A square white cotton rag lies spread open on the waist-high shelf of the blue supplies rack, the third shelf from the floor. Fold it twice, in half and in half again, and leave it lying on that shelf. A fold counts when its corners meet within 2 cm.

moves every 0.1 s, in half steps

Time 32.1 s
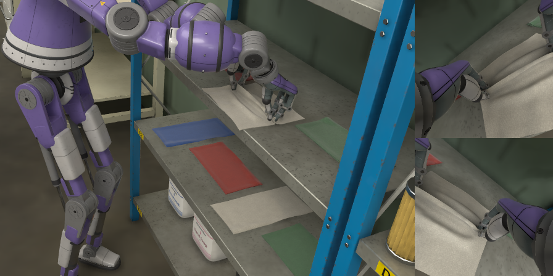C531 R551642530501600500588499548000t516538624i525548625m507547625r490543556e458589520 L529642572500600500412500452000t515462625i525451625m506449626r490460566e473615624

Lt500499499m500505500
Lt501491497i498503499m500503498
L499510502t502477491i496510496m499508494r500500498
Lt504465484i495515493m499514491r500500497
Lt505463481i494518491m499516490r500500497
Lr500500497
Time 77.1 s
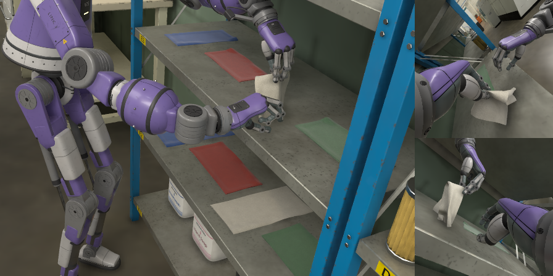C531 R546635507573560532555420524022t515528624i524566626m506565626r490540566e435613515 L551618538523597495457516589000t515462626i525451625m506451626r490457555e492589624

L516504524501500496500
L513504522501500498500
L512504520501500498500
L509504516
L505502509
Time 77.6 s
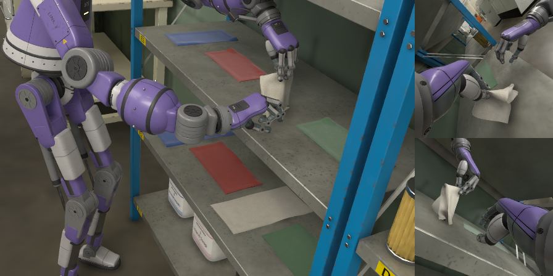C531 R546635507573560532555420524022t515528624i524566626m506565626r490540566e435613515 L555619543526597495457516589000t515462626i524451625m506451626r490457555e493590628

hold
hold
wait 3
L499498502
hold
hold
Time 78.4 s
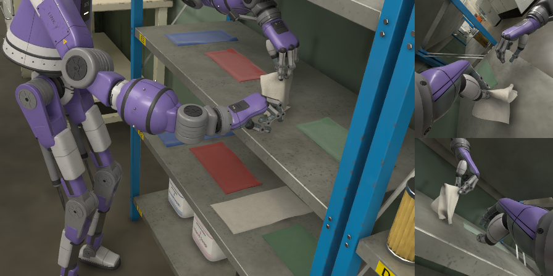C531 R546635507573560532555420524022t515528624i524566626m506565626r490540566e435613515 L555619544526597495457516589000t515462626i524451625m506451626r490457555e493590628

hold
hold
hold
hold
hold
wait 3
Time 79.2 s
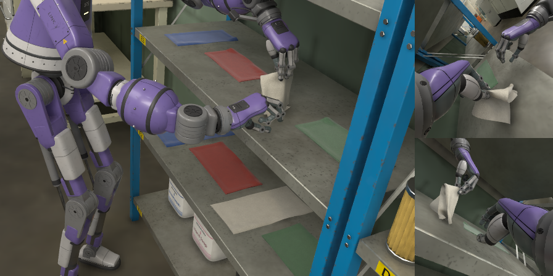C531 R546635507573560532555420524022t515528624i524566626m506565626r490540566e435613515 L555619544526597495457516589000t515462626i524451625m506451626r490457555e493590628

hold
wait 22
L491502512497500503500
L481506525494500509500
L478510534491500512500
L474512537489500511500
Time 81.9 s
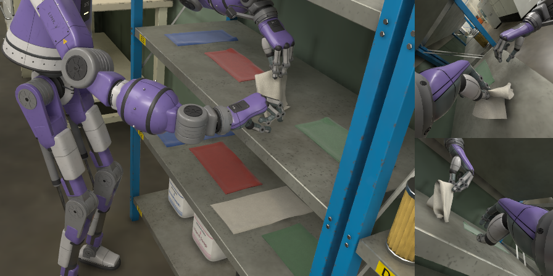C531 R546635507573560532555420524022t515528624i524566626m506565626r490540566e435613515 L551620549520597491456518588000t515462626i525451625m506451626r490457555e492594634

L474514539489502511500e491526555
L475516535488502508500e490524552
L480518533489500506500
L483520528490500504500
L487516523490500503500
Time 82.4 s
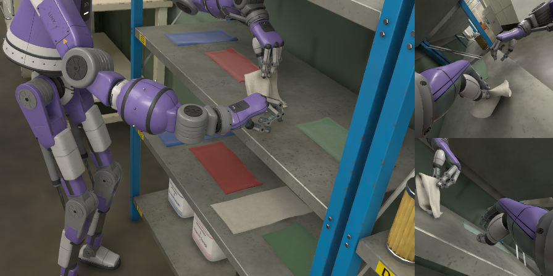C531 R546635507573560532555420524022t515528624i524566626m506565626r490540566e435613515 L545625557514597481456524586000t515462626i525451625m506451626r490457555e489601647

L488516519493500501500
L496508511496500500500
L499504504
hold
hold
hold
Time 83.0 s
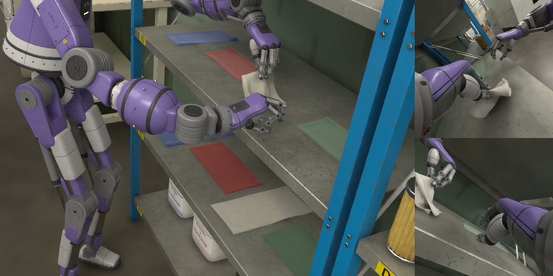C531 R546635507573560532555420524022t515528624i524566626m506565626r490540566e435613515 L544626559514597478455526586000t515462626i525451625m506451626r490457555e487604650

hold
hold
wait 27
L492512514490500498500
L486526531481502494500
L481536542475502492500
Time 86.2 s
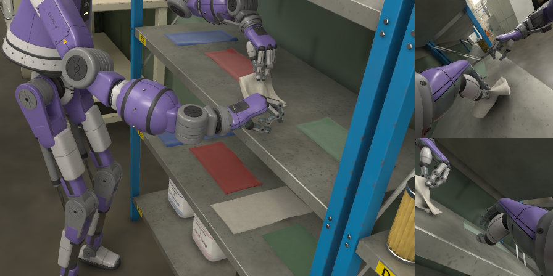C531 R546635507573560532555420524022t515528624i524566626m506565626r490540566e435613515 L543629563516594470457534583000t515462626i525451625m506451626r490457555e484607655

L481534542476500490500
L481534538477500489500
L482532534478500489500
L486532531480500490500
L488526525482500491500
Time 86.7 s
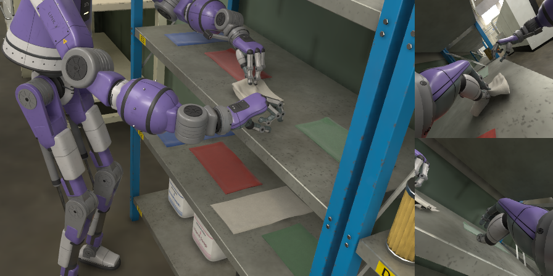C531 R546635507573560532555420524022t515528624i524566626m506565626r490540566e435613515 L539637571524584452461554574000t515462626i525451625m506451626r490457555e473615669

L492516514490500494500
hold
hold
L500502500
R500500500
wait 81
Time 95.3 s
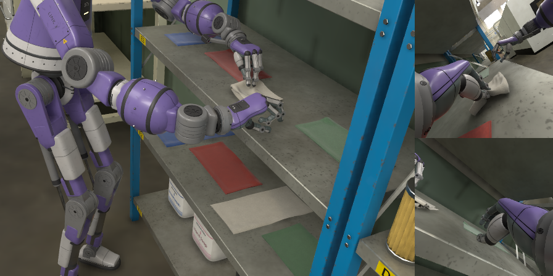C531 R546635507573560532555420524022t515528624i524566626m506565626r490540566e435613515 L538639573526582449462557573000t515462626i524451625m506451626r490457555e470616672

L496498499
L493496495502500501500
L491496494
L490498494
L491502496
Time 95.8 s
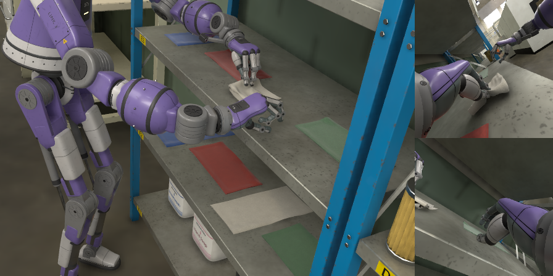C531 R546635507573560532555420524022t515528624i524566626m506565626r490540566e435613515 L536638572526583450462556573000t515462626i524451625m506451626r490457555e470616671

L493504497
hold
hold
hold
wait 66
R500488522494502515500t500495500i500505500m500505500
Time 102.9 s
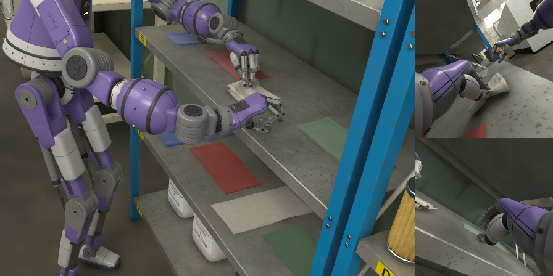C531 R546635507572561532556421524023t515528624i524566626m506565626r490540566e435613515 L535639571526583450462556573000t515462626i524451625m506451626r490457555e469617671

R501476546486504529500t500489500i500511500m500511500
R500470560484506535500t500485500i500515500m500516500
R502476561487508533500t500483500i500516500m500517500e483466446
R503484564489508534500t500484500i500515500m500516500e503458454
R503494564489508534500e521464478
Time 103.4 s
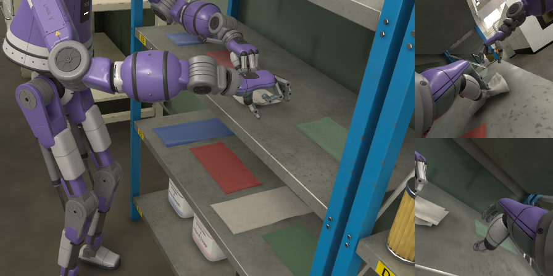C531 R546630522551584519579445529069t515505625i524589626m507589626r490540566e429608504 L535639571526583450462556573000t515462626i524451625m506451626r490457555e469617671

R505498562489510534500e535478505
R507498563488512536500
R507502563488512536500
R508502561489510534500
R508506561488506536500
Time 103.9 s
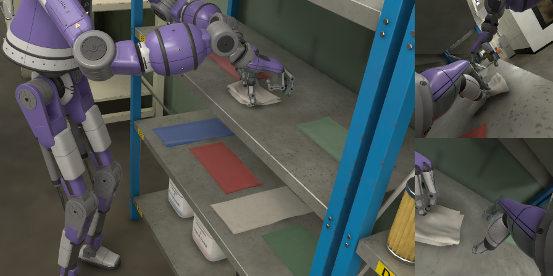C531 R547631538523597507594476525074t515502625i524591626m507592626r490540566e441603510 L535639571526583450462556573000t515462626i524451625m506451626r490457555e469617671

R507510559488504536500
R506512561488502536500
R506514556491500533500
R503508536494500521500
hold
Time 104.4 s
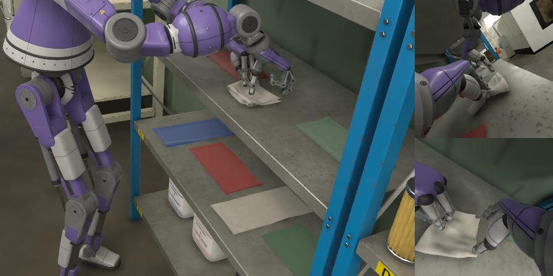C531 R548634551497600499597503525074t515502625i524591626m507592626r490540566e456596522 L535639571526583450462556573000t515462626i524451625m506451626r490457555e469617671

L499500497
hold
hold
hold
L500500500
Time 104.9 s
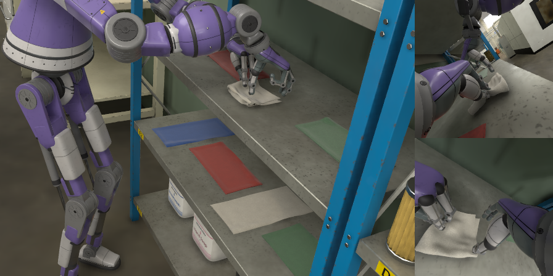C531 R548634550497600499597503525074t515502625i524591626m507592626r490540566e456596522 L535639571526583450462556573000t515462626i524451625m506451626r490457555e469617671

hold
hold
hold
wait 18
R499518502t500499500i500501500
R499534502502498501500
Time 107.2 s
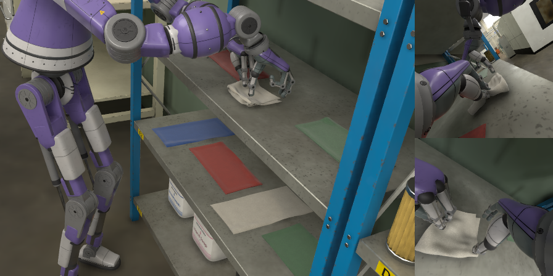C531 R548637551497600499597503525075t515501625i524592626m507592626r490540566e456596522 L535639571526583450462556573000t515462626i524451625m506451626r490457555e469617671

R499538504
R501526503
R499514502
R500506500
hold
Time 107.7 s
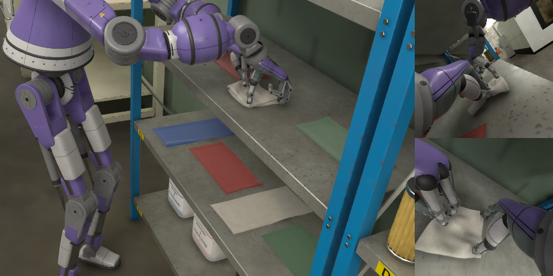C531 R548641551497600500597503526076t515501625i524592626m507592626r490540566e455598524 L535639571526583450462556573000t515462626i524451625m506451626r490457555e469617671

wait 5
R500502500
hold
R498504499
R497506501t500498500i500503500m500503500
hold
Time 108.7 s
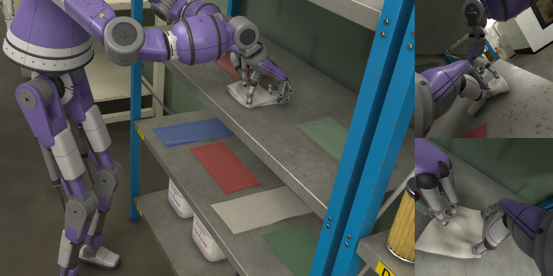C531 R547642551497600500597503526077t515500625i524593626m506592626r490540566e455599524 L535639571526583450462556573000t515462626i524451625m506451626r490457555e469617671

R497506501t500496500i500504500m500505500
R499506504499500502500t501496500m500505500
R497506503t501495499i500504499m500507499
R497506503t501496499i500504499m500507499
Rt500497500m500506500
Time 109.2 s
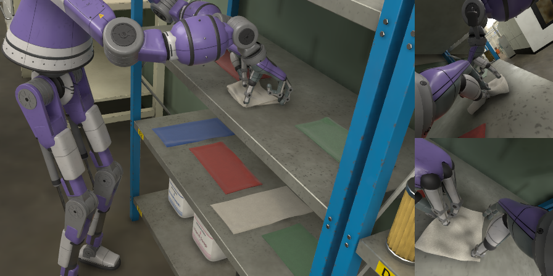C531 R547642551497600499597503526088t515495624i524598625m506598624r490540566e454599524 L535639571526583450462556573000t515462626i524451625m506451626r490457555e469617671

R499504502t500498500i500502500
hold
hold
Rt500501500
Rm501501501
R500504500499500502500i500499500
Rm501500501
Rt500501500i500499500
hold
Rm501500500
Rm501499500
hold
hold
hold
Rm500498501
Ri500499500
hold
hold
hold
Rm500497500
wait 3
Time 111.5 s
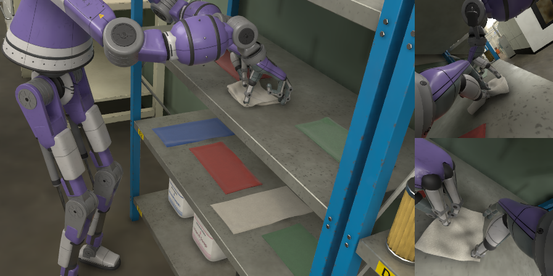C531 R547642552497600499597503525089t515495624i524599625m507599625r490540566e454599524 L535639571526583450462556573000t515462626i524451625m506451626r490457555e469617671

Ri500501500
hold
hold
Rm501497501
hold
hold
Rm500497501
hold
hold
hold
hold
hold
Rm500498500
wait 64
Rm499498500
hold
hold
Rm500498500
Ri500499500
hold
hold
hold
Rm500498501
hold
Rt500501501
Rm501498501
hold
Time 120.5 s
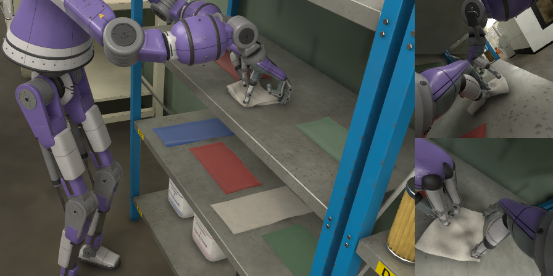C531 R547642552497600499597503526088t515495625i524598625m506598625r490540566e454599524 L535639571526583450462556573000t515462626i524451625m506451626r490457555e469617671

hold
Rt500500499m500499500
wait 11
Rm501500501
hold
Lt503468485i495513494m499512492r500500502
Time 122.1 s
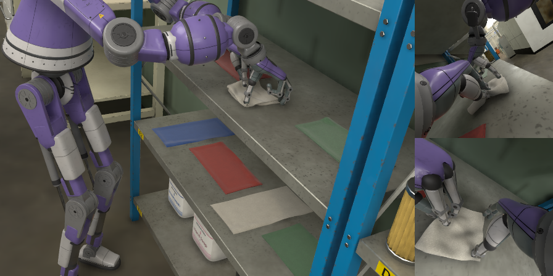C531 R547642552497600499597503525088t515495624i524598625m506598626r490540566e454599524 L535639571526583450462556573000t515462626i524451625m506451626r490457555e469617671

Lt501488494i498499498m500498496r500501505
Lt500506498i500488500m501485500r500504507
Lt500512499i501486500m501485500r500502507
Lt500514501i501487500m501486501r500501506
Lt500507501i500494500m500495500
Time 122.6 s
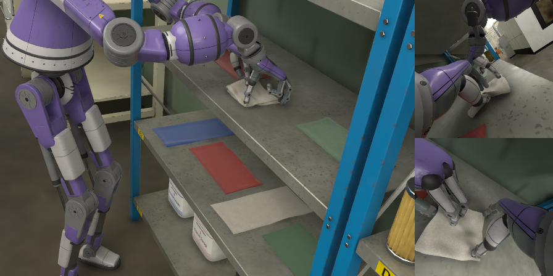C531 R547642552497600499597503525088t515495624i524598625m507598626r490540566e454599524 L535639571526583450462556573021t515471624i524435626m506435625r490460565e469617671

Li500499500
Li500501500m500501500
L499496502502498501500t500499500m500501500
Rm500500499 L500492506503498499500
L496484509
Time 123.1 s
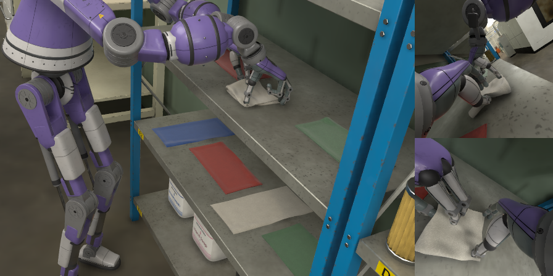C531 R547642552497600499597503525088t515495624i524598625m507599625r490540566e454599524 L535638572527583451461556574023t515472625i524434626m506434625r490460566e469617671

L496478511
Rm500500501 L499470504
Rt500500501 L503468497
L507478488
L509500482
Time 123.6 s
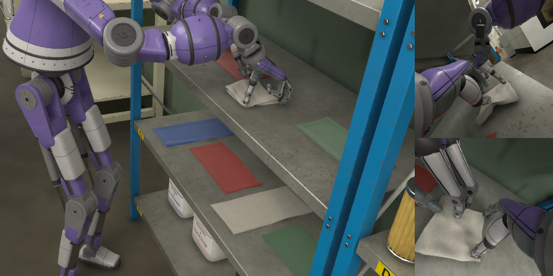C531 R547642552497600499597503525088t515495625i524598625m506599625r490540566e454599524 L535631571527583451461556574022t515472625i524434626m506434625r490460566e470616672

L509520484
L506532490
Rt500500499 L504536495
L501534498
L500520500
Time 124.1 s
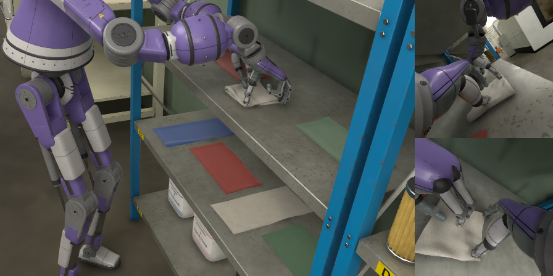C531 R547642552497600499597503525088t515495624i524598625m506599625r490540566e454599524 L536639570527583451461556574022t515472625i524434626m506434625r490460566e470617669

L500510500
hold
hold
R498486499500500500500 L499482502
R496466494501500496500t500505500i500496500m500497500 L496464505499502502500t500505500i500498500m500497500
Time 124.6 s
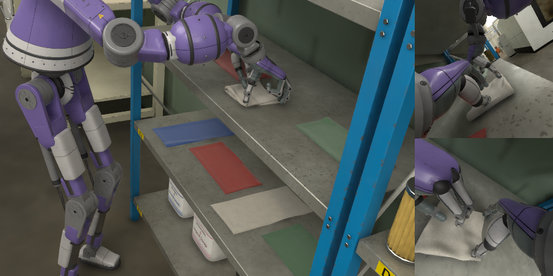C531 R547640552498600499597502525088t515495624i524598625m506599625r490540566e454599523 L536637570526583451461555574022t515471624i524434625m506434625r490460566e470617669

R491444473504500484500t500507500i500494500m500495500 L491454512t500510500i500492500m500492500
R481444445508500473500t500507500i500494500m500495500 L483462515t500503500i500498500m500498500
R470456424511498466500t500505500i500495500m500495500 L477466515502498501500t500505500i500495500m500495500
R462474412512498464500m500495500 L474466511502496501500t500508500i500491500m500491500
R458488410511498466500t500513501i500494501m500495500r500500499 L472470510504496501500t500513500i500486500m500486500
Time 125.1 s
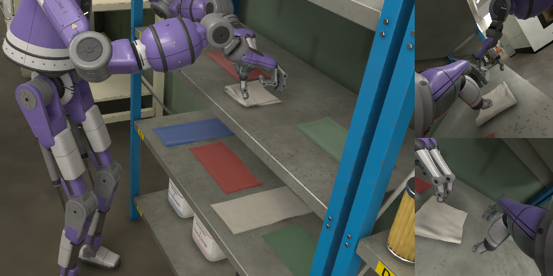C531 R541629535524597506593475525070t515505624i524589625m506590625r490540566e440604508 L531627573526584452460555573045t515483625i524423626m506423625r490460566e469616674

R455496402511496466500t500503500i500497500m500498500r500500501 L471470512503494503500
R455504402512494464500t500502500m500499500r500500501 L468474511503494503500
R459512404512496464500t500497500m500498500 L467476508504494501500
R465522415513496467500 L470480505504496501500t500501500
R470530417513496468500m500498500 L474482505503496503500
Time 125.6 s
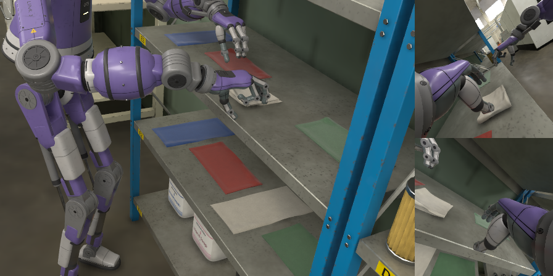C531 R531630513552584517580445525064t515508624i524587625m506587625r490540567e415606495 L523621576527586456455552573060t515490625i524416626m506416625r490460566e465618676

R473534421510498470500 L477486504503496503500
R476534426509498471500 L479486504504496501500
R483526450506498479500 L486490503
R494512478 L495496502
hold
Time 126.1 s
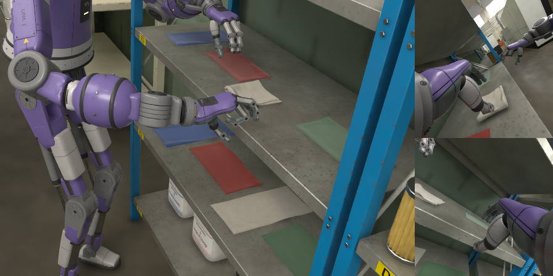C531 R527635500566572522568431523064t515508625i524587625m506586625r490540567e409614501 L519618577527587458453550573060t515491625i524416626m506416625r490460566e464619676

hold
hold
hold
hold
hold
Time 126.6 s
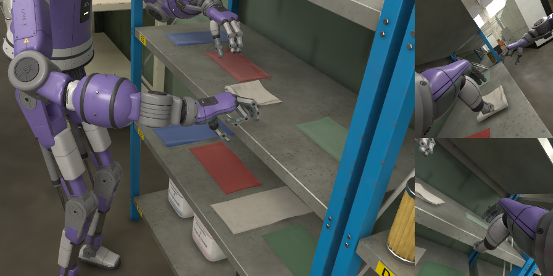C531 R527635500565572522569431523064t515508625i524587625m506586625r490540567e409614501 L519618577527587458453550573060t515491625i524416626m506416625r490460566e464619676

hold
hold
hold
hold
hold
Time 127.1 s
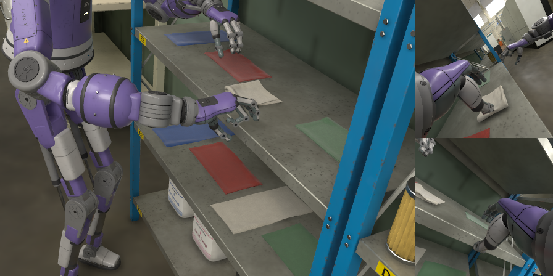C531 R527635500565572522569431523064t515508625i524587625m506586625r490540567e409614501 L519618577527587458453550573060t515491625i524416626m506416625r490460566e464619676

done
